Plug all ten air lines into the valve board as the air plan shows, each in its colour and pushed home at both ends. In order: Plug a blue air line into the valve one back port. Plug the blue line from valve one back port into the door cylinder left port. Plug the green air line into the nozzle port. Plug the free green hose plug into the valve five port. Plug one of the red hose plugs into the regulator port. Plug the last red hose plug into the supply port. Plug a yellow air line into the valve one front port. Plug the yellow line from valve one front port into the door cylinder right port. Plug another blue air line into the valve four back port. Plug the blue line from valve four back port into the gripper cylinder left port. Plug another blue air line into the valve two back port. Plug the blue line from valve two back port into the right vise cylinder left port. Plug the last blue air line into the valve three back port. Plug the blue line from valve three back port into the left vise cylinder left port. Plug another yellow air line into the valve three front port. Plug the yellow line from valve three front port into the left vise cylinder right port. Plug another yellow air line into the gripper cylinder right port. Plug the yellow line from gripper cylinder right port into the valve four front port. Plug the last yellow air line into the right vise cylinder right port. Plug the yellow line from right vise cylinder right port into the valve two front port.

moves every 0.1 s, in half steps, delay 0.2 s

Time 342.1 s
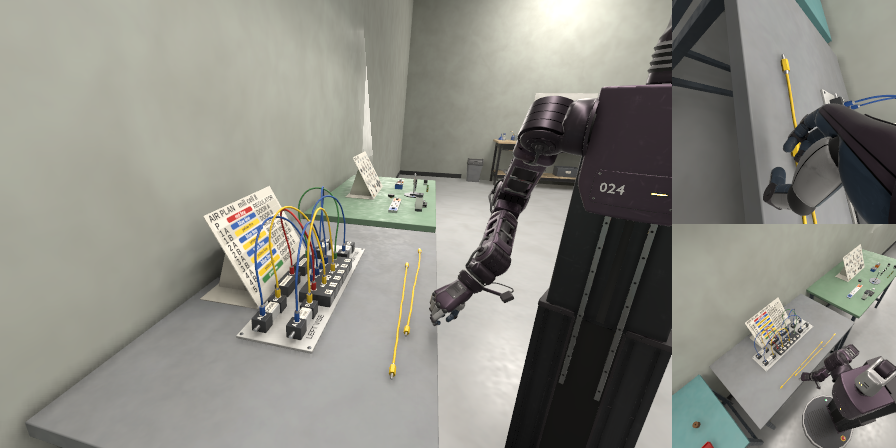C518 R570624433487596526410500456011t514523590i515556591m505537562r492534556l482533550e628554486

hold
hold
B500497495
B500490486
B500482473
R497502501 B500474461
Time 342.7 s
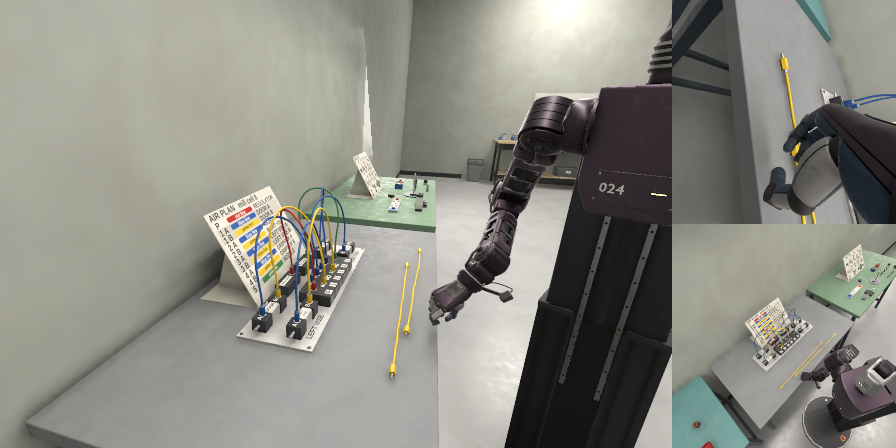C518 R570624434488596527410500457011t514523590i515556591m505537562r492534556l482533550e627554486

B500467450
B500460441
B500455434
B499451428
B498448422
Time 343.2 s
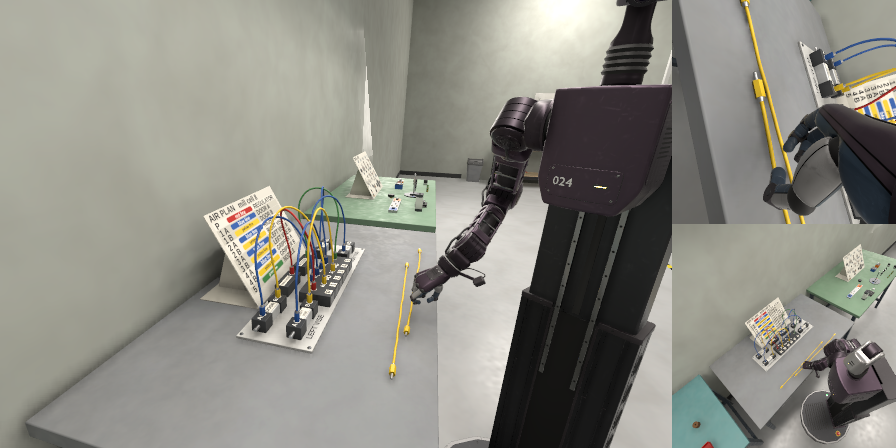C518 R563624460492596528404500473011t514523590i515556591m505537562r492534556l482533550e629554500

B498448422
B498448421
B499449424
B499452428
B499455434
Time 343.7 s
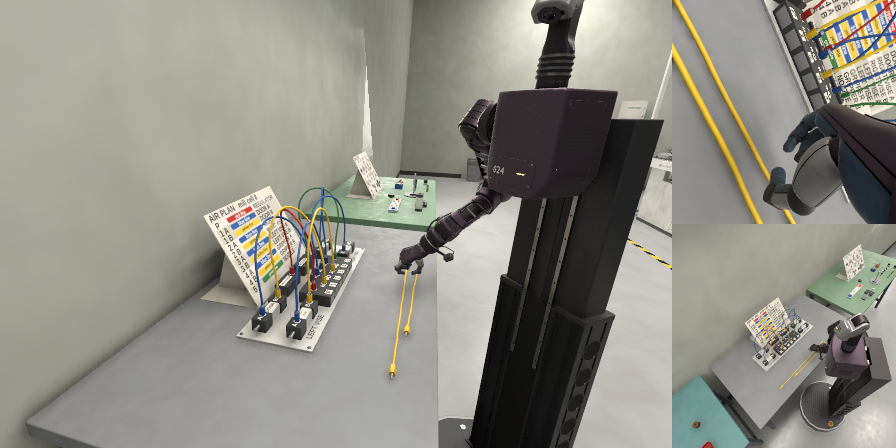C518 R563624505501596529400500501011t514523590i515556591m505537562r492534556l482533550e637554523

B499461442
B500468452
B500476463
B500483474
B500491486
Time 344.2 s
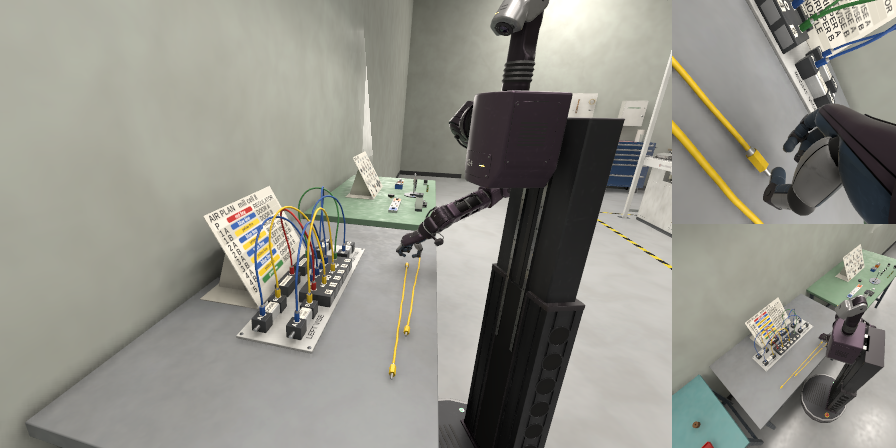C518 R571624538507596528403500523011t514523590i515556591m505537562r492534556l482533550e648554540

hold
hold
hold
hold
hold
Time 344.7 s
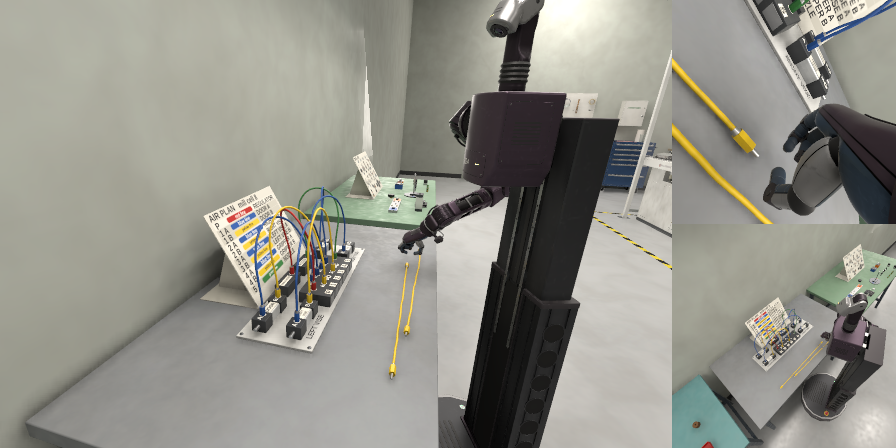C518 R573624542508596528404500526011t514523590i515556591m505537562r492534556l482533550e651554543

hold
hold
R497500495
R492506487
R487516475500498500500
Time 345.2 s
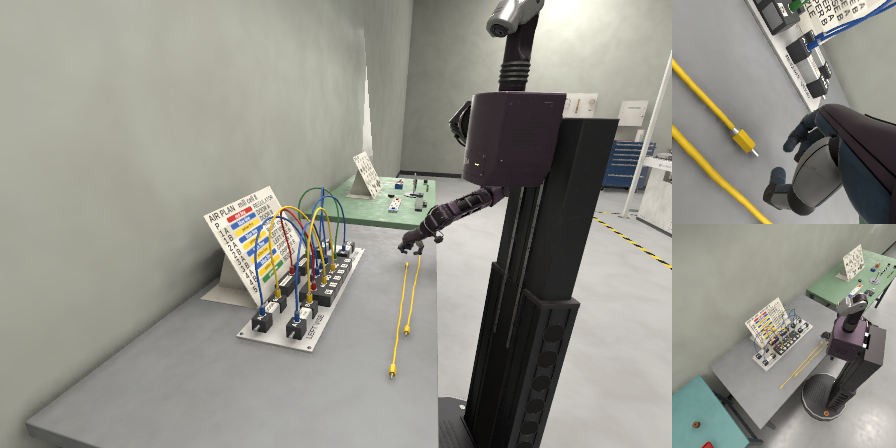C518 R573624542508596528404500526011t514523590i515556591m505537562r492534556l482533550e651554544

R480528460
R478538451500498500500
R480538458502498501500
R487534470
R492524487
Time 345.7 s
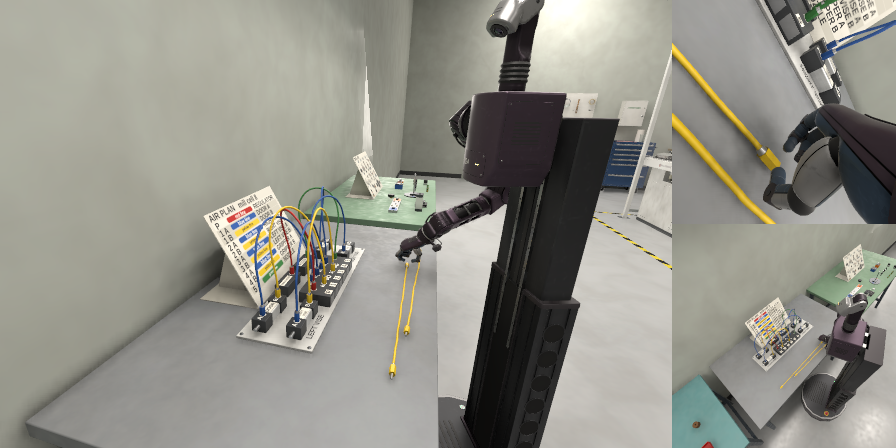C518 R570630535508596528403500525011t514523590i515556591m505537562r492534556l482533550e648559538

R497516495
hold
Ri500499501
Rt500502500i500498500
Rt501506498i501495498m500500498r500500498l500500498
Rt501510496i501491496m500500497l501500498
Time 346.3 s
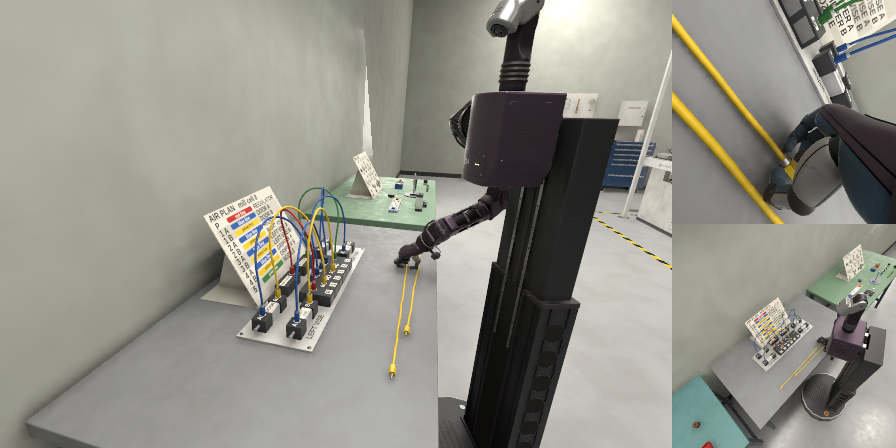C518 R569634532507596529403500525010t514523590i515556591m505537562r492534556l482533550e646563534

Rt501509497i501492497r500500497
Rt501507498m500500497l501500498
Rt500502500i500498500r500500498
Rt500500501i500500501m500500497r500500498l500500498
Rt500500501i500499501r500500498l500500498
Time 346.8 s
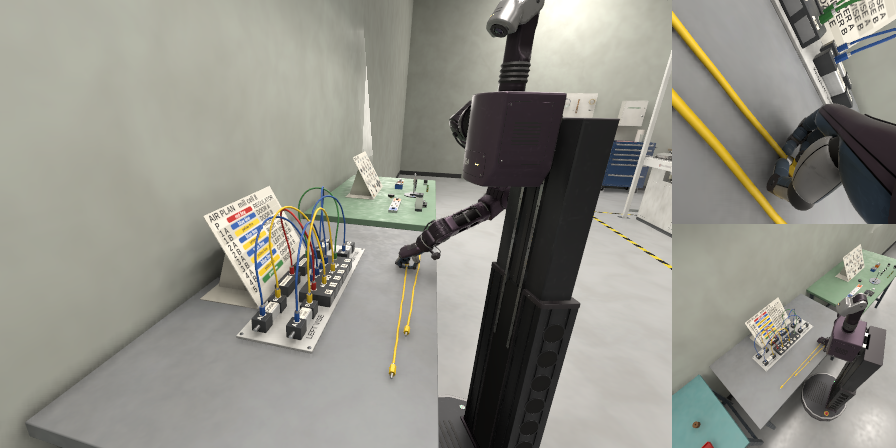C518 R569635532507596529403500525000t515532588i516549589m505537558r492534553l483533547e646563534

Rt500502500i500498500m500500498r500500498
Ri500497500m500500498r500500498l500501498
Rr500501498
Rt500503499
Rt500504499i501496499l500501499
R498498499t500508497i501492497r500501499
R498492499t501510495i502491495m500501499
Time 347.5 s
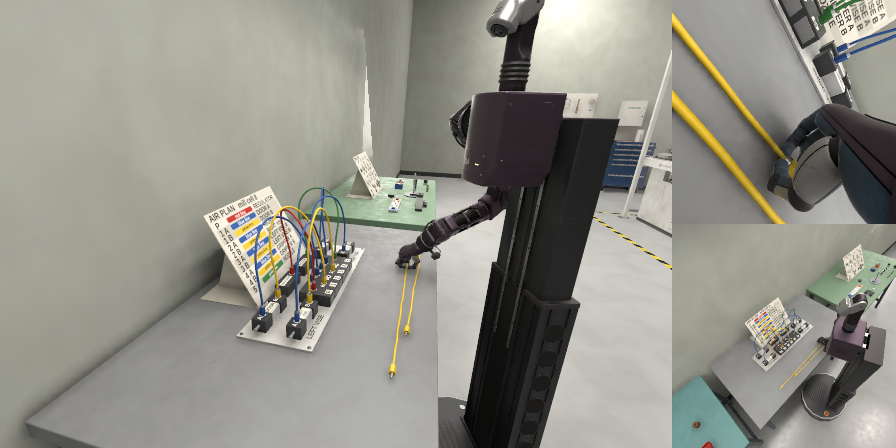C518 R569634532507595529403500525000t515531589i515549591m505537554r492534549l482534544e646563534

R495478503497500501500i502490495
R490466505494502504500t501510495r500501499
R479456514489508513500
R467454525483514520500t501510495
R453454533477516524500i502490494e493490535
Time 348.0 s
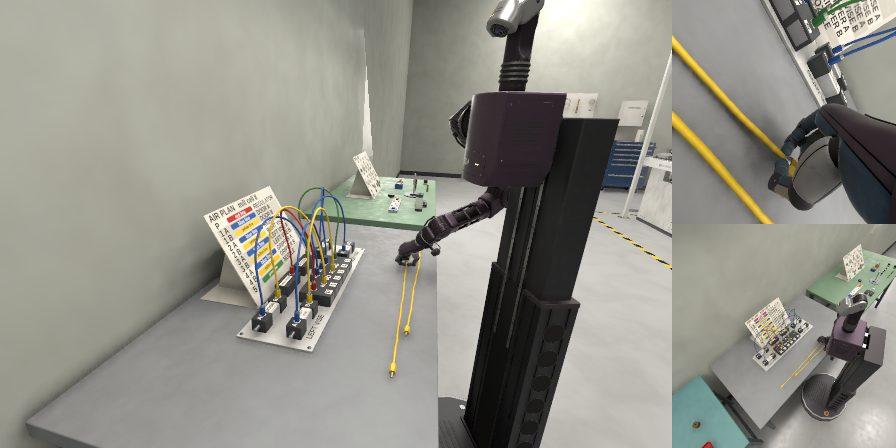C518 R568631533506596527403499525000t515532590i516548591m505538553r492535548l482535543e647562535

R443458540475518525500e485494539
R435460544474520527500e479498537
R432464545474520527500t501510494e475502532
R428466546472518527500e468506532
R426468547471518524500e462508532
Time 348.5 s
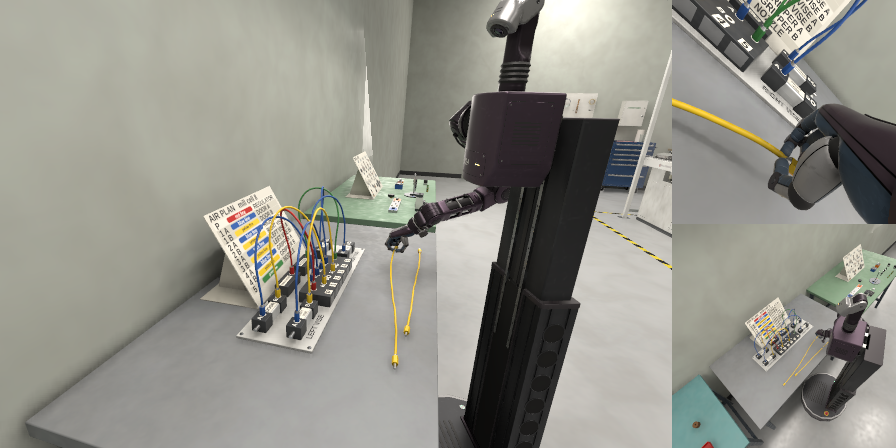C518 R556620541490599509409487539000t515533590i516548591m505538553r492536548l482535543e645560543

R422468552471518524500e457508534
R421466554471518524500e455504534
R426464558471518524500e456500536
R431458562471518524500e460496537
R439454564471518524500e463490541
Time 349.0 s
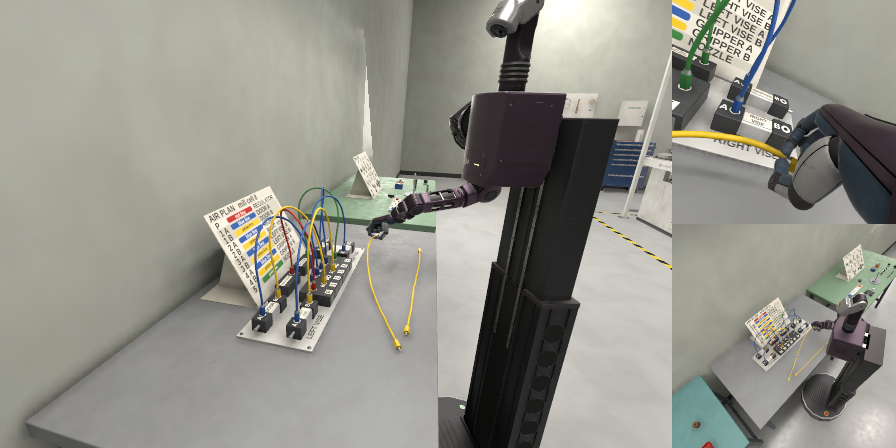C518 R538612553469594488420481557000t515533590i516548591m505538553r492536548l482535543e636561551

R442452567469518524500e465486541
R445456564469518524500
R445466560469518524500
R442482548468516521500
R439500537466516520500
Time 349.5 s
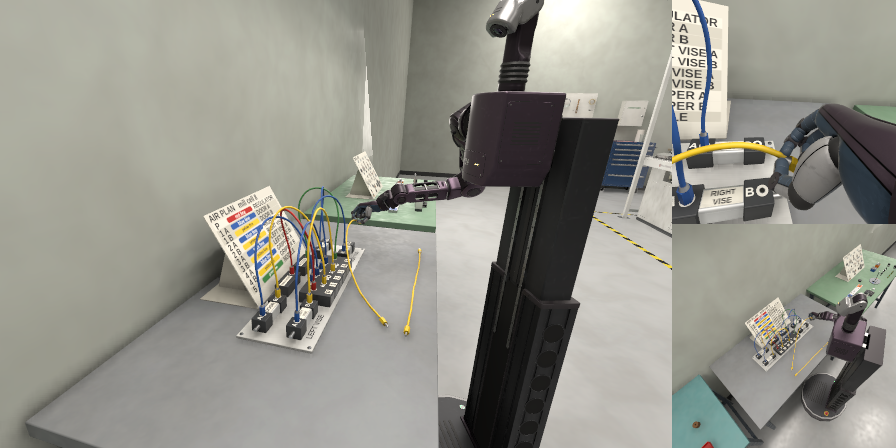C518 R522601568448581471433483573000t515533590i516548591m505538553r492536548l482535543e626559561

R437520526467516518500t501512494i502489494
R438532515469516517500t501514492i502487492
R449532507475512513500t502516490i503485490
R464526501482508509500t503518488i504482488
R482516498t503520486i504481486
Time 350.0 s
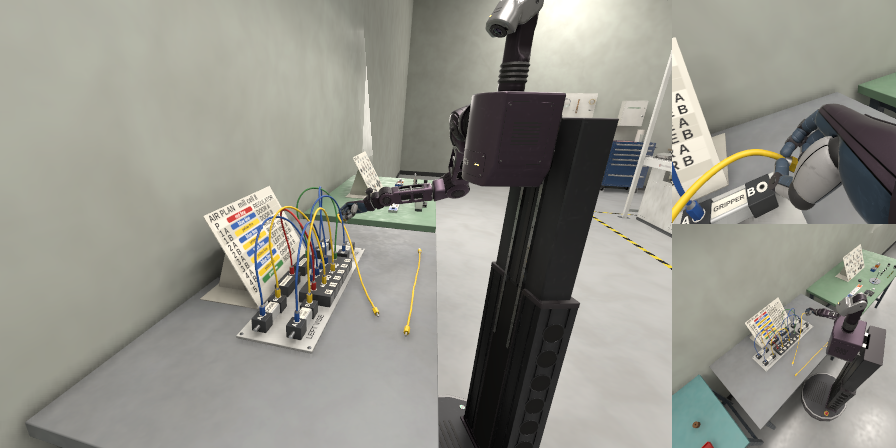C518 R506602577432561459446495584000t515533590i515548591m505538553r492536548l482535543e613562563

R492506497497502501500t504522484i505479484
R499500497500502500500
Rt503519487i504482487m500500499r499501499l500501499
Rt502515491i503486491m500500498
R499500497500500500500t501511494i502489494r500501499
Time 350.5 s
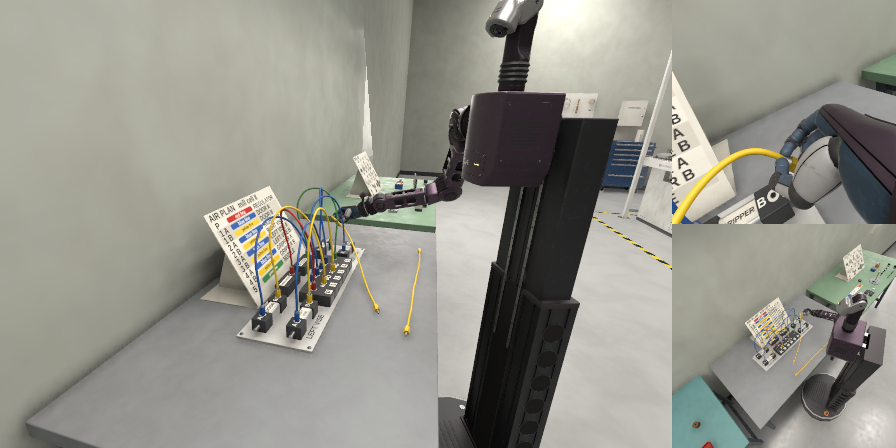C518 R501605577428554457449500586000t515533590i515547591m505538553r492536548l482535543e608564561

R492504491496500505500
R482508484494500511500m500500501
R466518470490502518500
R452526459486502525500
R453530457486500525500
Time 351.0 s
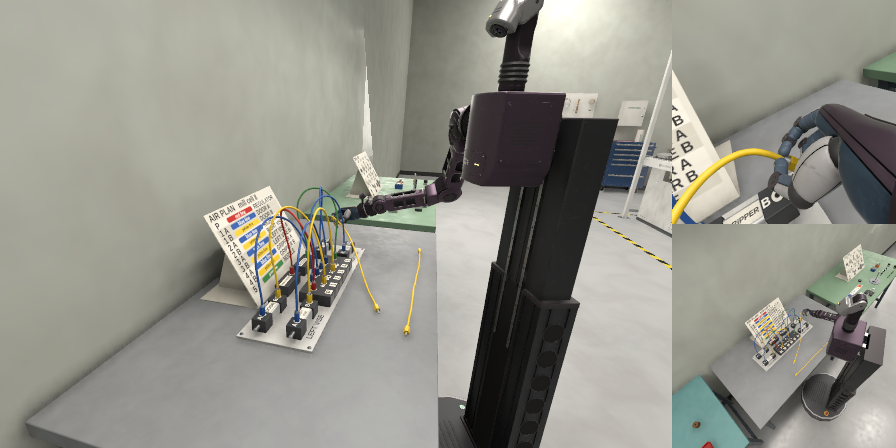C518 R500606576426551456449500586000t516533590i518547592m505538551r492537547l482536542e607565560

R463530467489500520500t501514491i501487491
R477524480494500513500t501516490i501484489
R490516491t502518488i502482487
Rt503520486i504481485
hold
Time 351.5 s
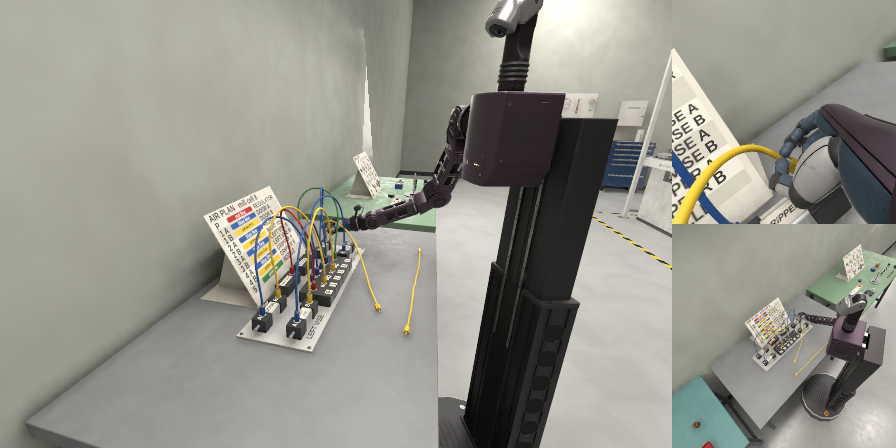C518 R490612568419533452450500586000t515533590i516548592m505538552r492537547l482536542e595568555

Rt502515491i503485490m500500499
Rt502510494i502489493
hold
Rt502511494
Rm500500501
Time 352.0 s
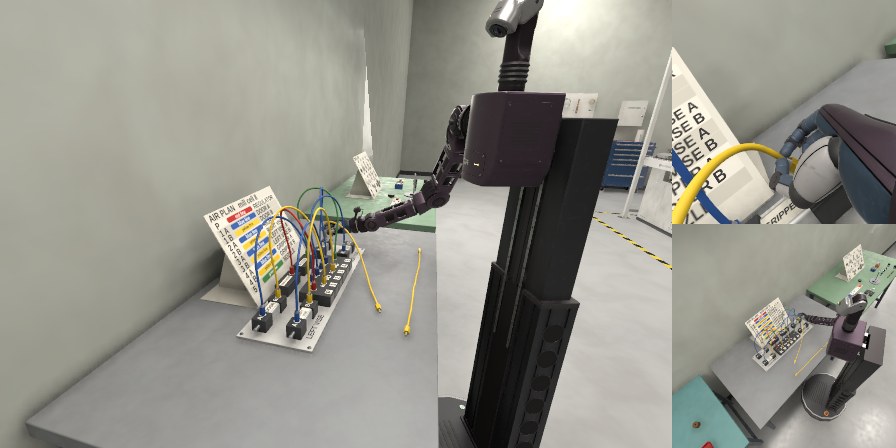C518 R490613568418532452450500586000t515533590i515548592m505538552r492537547l482536542e594568555

R501498496
hold
hold
hold
R504500501
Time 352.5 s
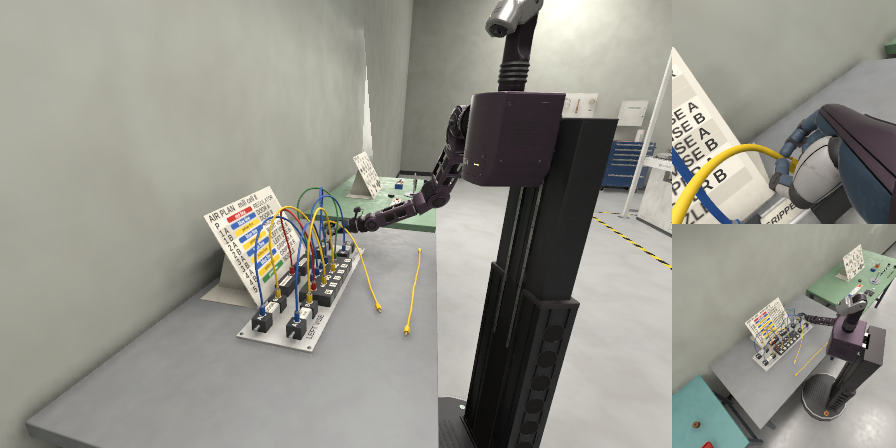C518 R490613568418532452450500586000t514533590i515548592m505538552r492537547l482536542e594568555

R507502504
R507504504
R504506499
R501506498
hold
R502502501501500498500
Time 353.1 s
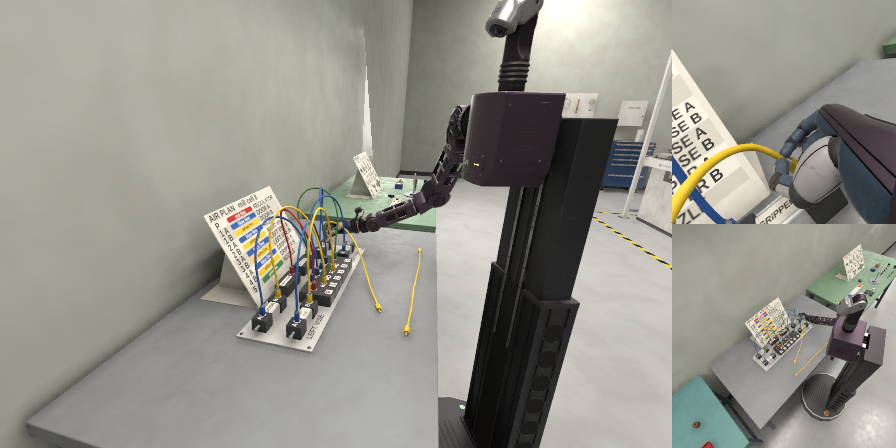C518 R491613569418532452450500586000t515533590i515548592m505538552r492537547l482536542e595568555

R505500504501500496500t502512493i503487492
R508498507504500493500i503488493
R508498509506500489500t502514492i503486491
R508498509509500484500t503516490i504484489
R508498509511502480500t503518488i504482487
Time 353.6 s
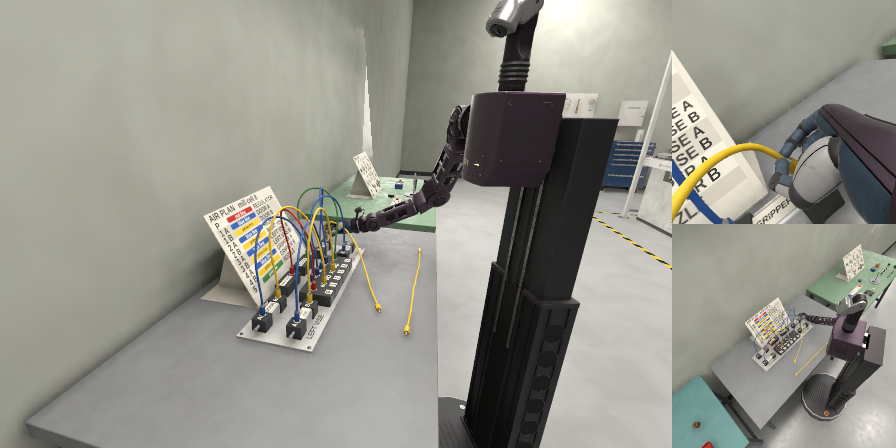C518 R491614569419535453449500586000t515533590i515548592m505538552r492537547l482536542e595568556

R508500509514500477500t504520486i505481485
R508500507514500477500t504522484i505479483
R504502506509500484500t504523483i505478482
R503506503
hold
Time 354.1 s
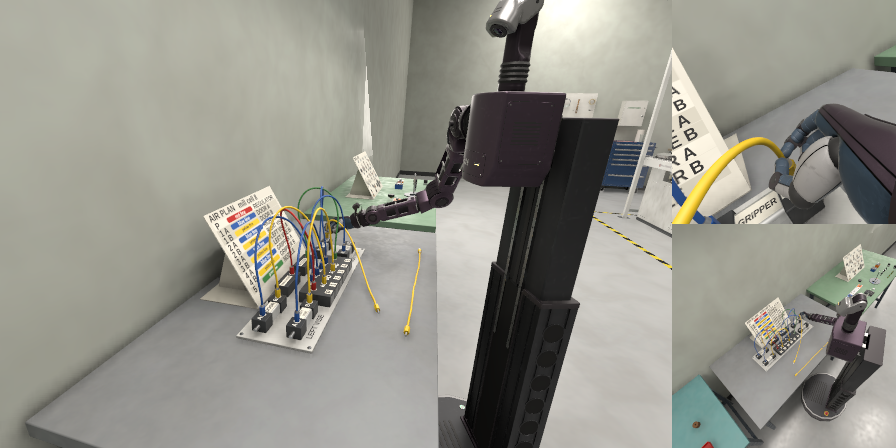C518 R493614571426551457450500586000t515533590i516547592m505538552r492537547l482536542e598568555

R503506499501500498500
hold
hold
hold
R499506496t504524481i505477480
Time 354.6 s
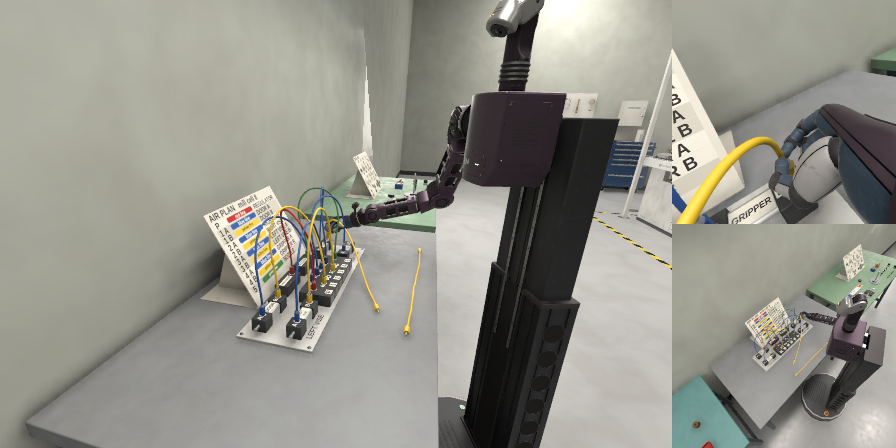C518 R494614572427554458450500587000t515533590i516547592m505538552r492537547l482536542e598569555

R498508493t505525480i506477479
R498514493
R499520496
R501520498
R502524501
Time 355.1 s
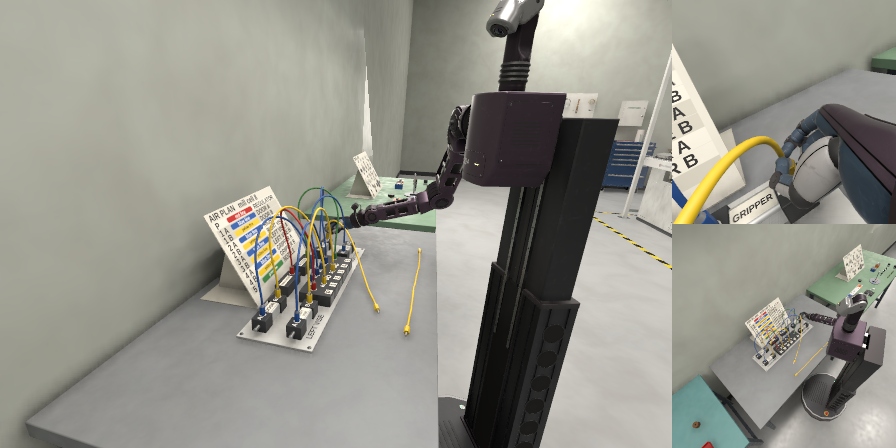C518 R493615571427554458450500586000t515534590i516547592m505538552r492537547l482536542e598569554

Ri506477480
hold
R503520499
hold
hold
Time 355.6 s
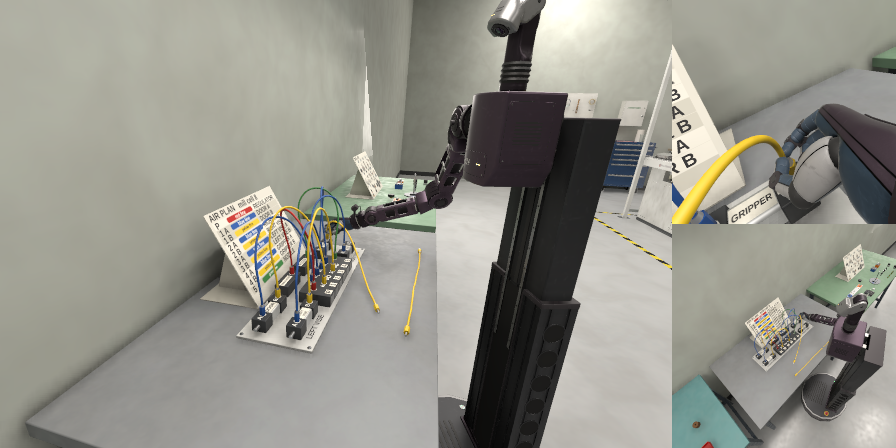C518 R493616571427553458450499586000t515534589i516547591m505538552r492537547l482536542e596569554

hold
R501520496
R501522496
R501524496
R501518498
hold
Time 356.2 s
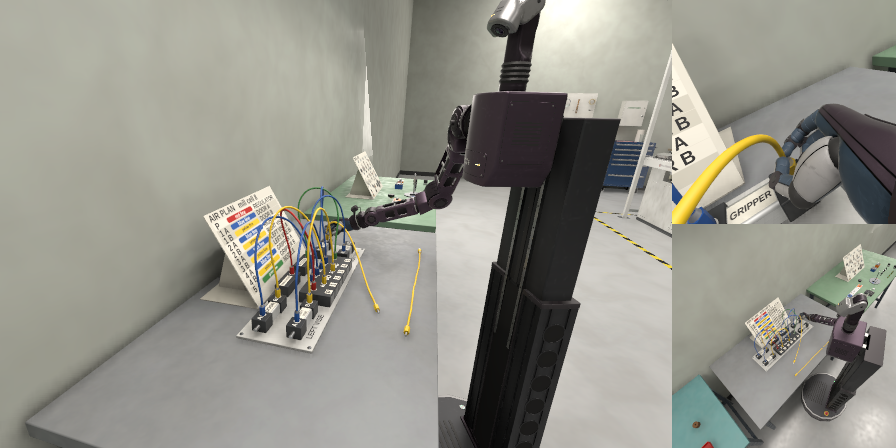C518 R493617571427554458450499586000t515534589i516548591m505538552r492537547l482536542e596569554

hold
R503512497t504524482i505477481
R503508497t503517489i504483488m500499502r500499502l500500501
R503506497t501503497i501496496m500498506r500497504l501498504
R503502497t500492501i499506500m500499506r500499505l501497505
Rt499490502i498508501m500499507r500499507l500498504
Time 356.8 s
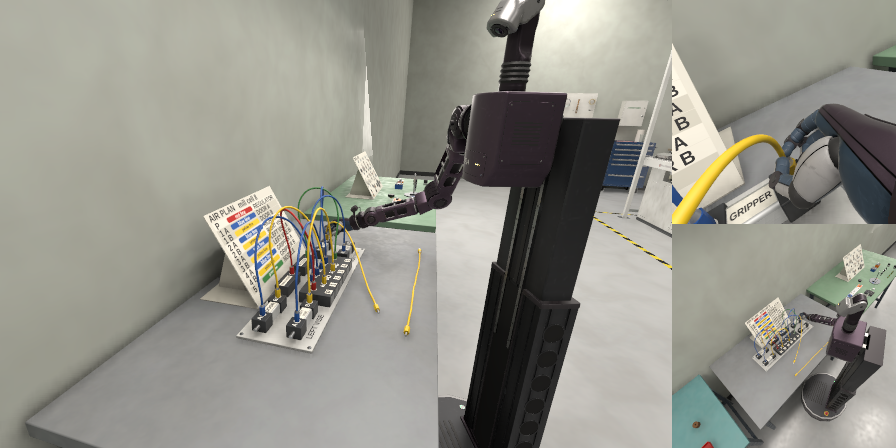C518 R493617571427554458450500586000t515534589i516548591m505538553r492536547l482536543e596569554

R505498497t499489503i498508501m500500505r500499505
R510490501t499495501i498506501l500500501
R520482504t500499500i500502500l500500501
R541468503i500499500l500500501
R566456497i500498500l500500501
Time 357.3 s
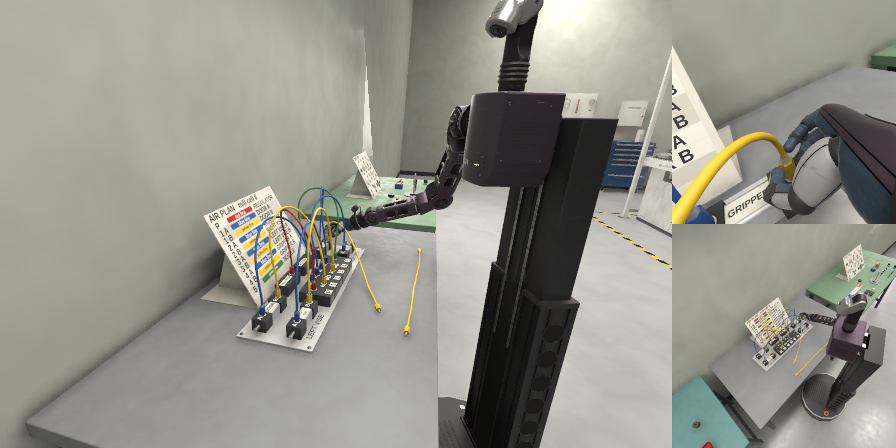C518 R494617571428555458450500587011t514523591i514557592m505536562r492534555l482533548e598569554

R587444485l501500502
R601442474
R602444466502498501500
R596448458502496501500e606468486
R571460437505488497500e582470489
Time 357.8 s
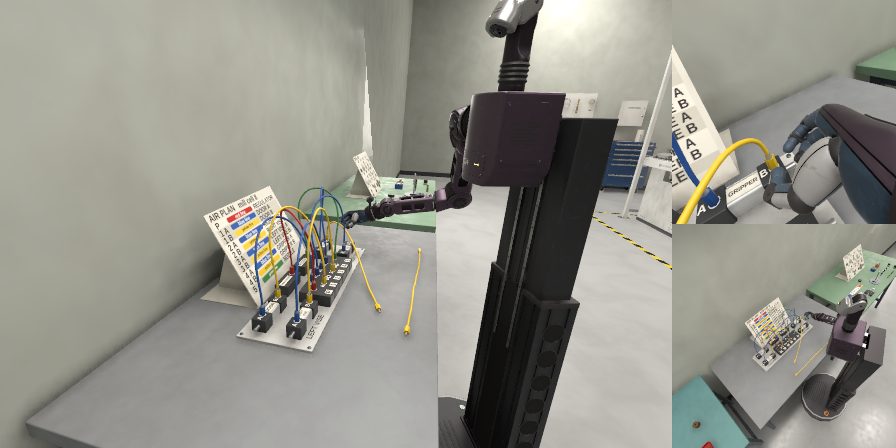C518 R510606570428555458450500587010t514523591i514555592m505536562r492533555l482533550e617568553

R547472414510480495500
R526484390515472492500
R514492380518466491500
R508496374518464491500
R505496375518464491500
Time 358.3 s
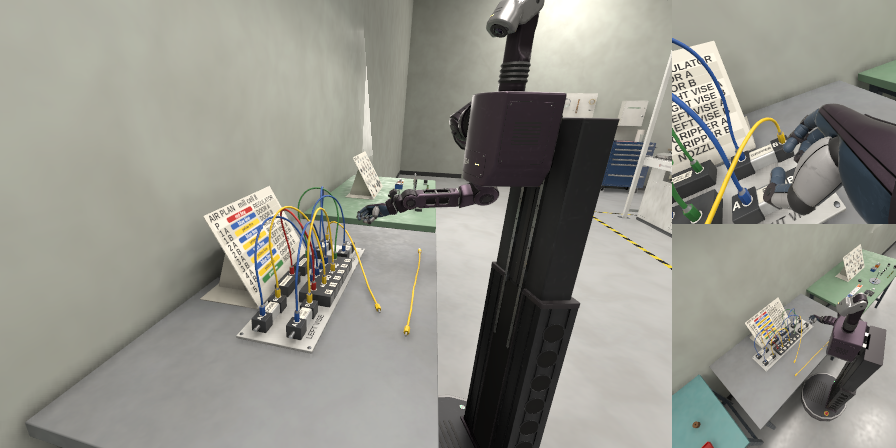C518 R527597554434560454441496580010t514523591i514555592m505536562r492533555l482533550e636563548

R505496375518466491500
R506496373518464489500e482514492
R506494373518464489500e473518491
R505494375520464490500e466524487
R505496375520466490500e459530476
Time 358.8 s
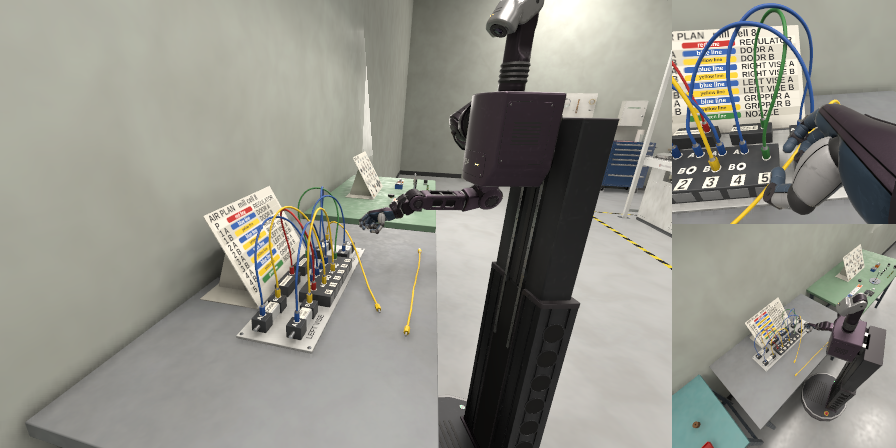C518 R530597523454572449420491559010t514523591i514555592m505536562r492533555l482533550e635566543

R506496373518464489500
R506496372518464489500
R505500377518464489500
R503518394518466489500
R503540415518468491500
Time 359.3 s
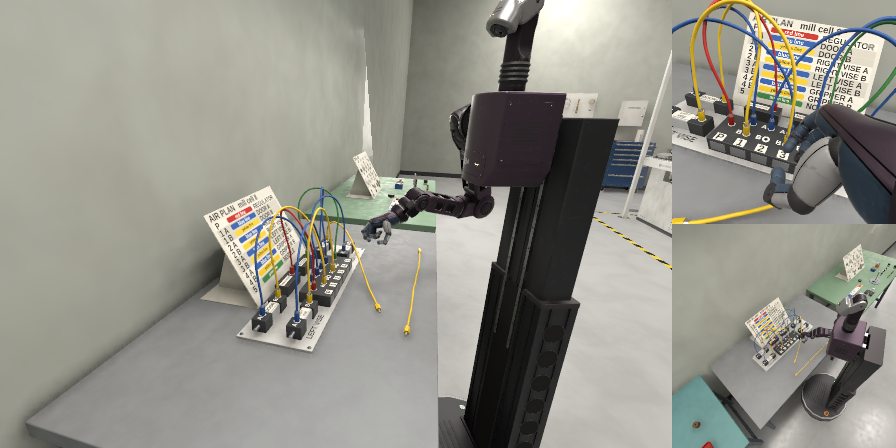C518 R532596493476584451405491531010t514523591i514555592m505536562r492533555l482533550e625573536

R504566438516470490500
R502584454516470490500
R501594465516472490500
R500592468513474492500
R500572475511478493500
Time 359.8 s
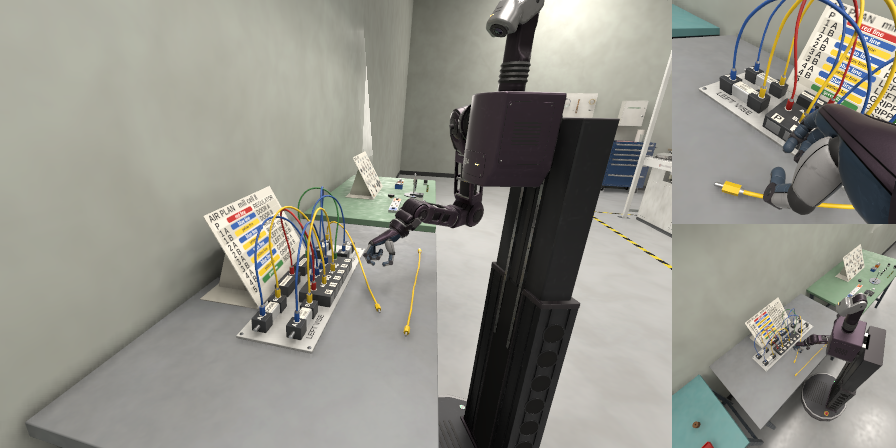C518 R534608474495592461400496504010t514523591i514555592m505536562r492533555l482533550e614578529

R500552481508484496500
R501528490505492497500
hold
hold
hold
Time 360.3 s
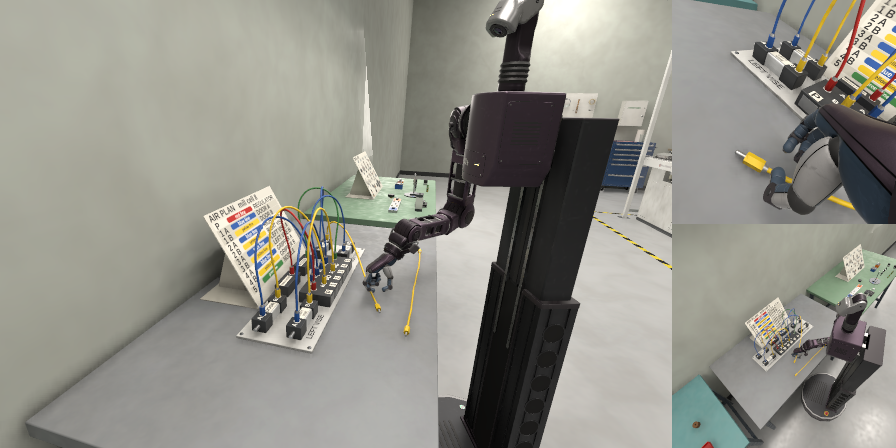C518 R534624469505595469401501488010t514523591i514555592m505536562r492533555l482533550e608579529

R497510495
R497522491499502502500
R496534488
R496542486501504503500e497504484
R496540488e490502491
